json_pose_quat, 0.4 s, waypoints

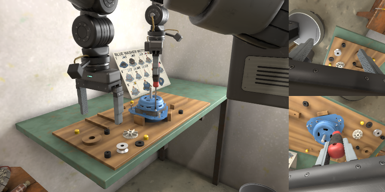R 465 -97 249, 2 0 -100, -47 88 -1, 31. L 420 271 205, 0 0 -100, 100 1 0, 110. Base. Camera 39 647 430, 51 -80 -32, -84 -54 -1
{"right": {"position": [0.465, -0.097, 0.249], "rotation": [0.010, -0.242, 0.970, 0.000], "gripper": 0.031}, "left": {"position": [0.420, 0.271, 0.205], "rotation": [0.001, 0.705, 0.709, -0.001], "gripper": 0.110}, "base": [0.000, 0.000, 0.000]}

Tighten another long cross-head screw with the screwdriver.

{"right": {"position": [0.465, -0.096, 0.252], "rotation": [0.008, -0.254, 0.967, 0.003], "gripper": 0.000}}
